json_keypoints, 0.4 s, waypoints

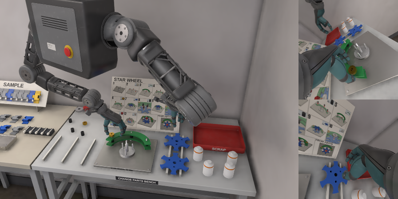R 347 -274 130, 0 0 -100, 100 0 0, 40, tips 15 19 125, 24 74 125, 6 74 125, -10 40 66. L 142 -17 69, 0 0 -100, -53 85 0, 56, tips 15 -11 125, 23 -82 125, 6 -82 125, -10 -40 66. Base. Camera -622 -822 860, 70 53 -48, 60 -80 0
{"right": {"points": [346.9, -274.6, 249.5, 317.2, -274.1, 129.5, 376.8, -274.1, 129.6], "thumb": [15.4, 19.4, 124.5], "index": [23.9, 73.7, 125.3], "middle": [6.4, 74.3, 124.9], "ring": [-9.9, 40.0, 65.9]}, "left": {"points": [141.7, -16.0, 189.2, 121.8, 15.9, 69.0, 162.0, -49.0, 69.3], "thumb": [15.0, -10.9, 124.6], "index": [23.3, -82.4, 125.0], "middle": [6.0, -81.9, 125.0], "ring": [-9.7, -40.4, 65.6]}, "base": [0.0, 0.0, 0.000]}

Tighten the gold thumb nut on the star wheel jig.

{"right": {"points": [347.8, -275.3, 250.0, 318.3, -274.8, 130.0, 377.9, -274.8, 130.1], "thumb": [15.4, 19.5, 124.5], "index": [24.1, 74.2, 125.4], "middle": [6.5, 74.8, 124.9], "ring": [-9.9, 39.9, 65.9]}, "left": {"points": [150.8, -51.9, 189.2, 131.2, -20.3, 69.0, 171.1, -84.0, 69.3], "thumb": [15.3, -11.6, 124.6], "index": [23.2, -82.4, 125.0], "middle": [6.0, -82.0, 125.0], "ring": [-9.7, -40.4, 65.7]}, "base": [-0.3, 0.4, 0.000]}
